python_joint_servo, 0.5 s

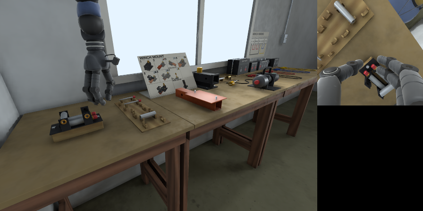R joints 109 1 -112 85 -68 22 31, 767 183 136, -3 4 -100, -81 59 5, 34, tips 0 -29 176, 15 27 178, -15 28 178. Torso joints 705. Camera 177 155 311, 88 -30 -37, -34 -94 -5
arm.servo_j([1.896, 0.024, -1.958, 1.490, -1.182, 0.383, 0.538])
arm.gripper.move(0.034)
arm.move_thumb(0.000, -0.029, 0.176)
arm.move_index(0.015, 0.027, 0.178)
arm.move_middle(-0.015, 0.028, 0.178)
torso.move(0.705)

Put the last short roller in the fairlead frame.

arm.servo_j([1.972, 0.173, -2.098, 1.680, -1.075, 0.359, -0.018])
